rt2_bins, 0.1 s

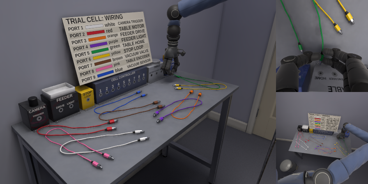R 601 -724 47, 0 -1 -100, 37 93 -1, 2, tips 0 -14 159, 15 10 160, -15 12 160. Camera 329 552 505, 33 -85 -41, -93 -36 0

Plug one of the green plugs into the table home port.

0 132 127 126 128 128 128 255 128 128 128 128 128 128 128 128 128
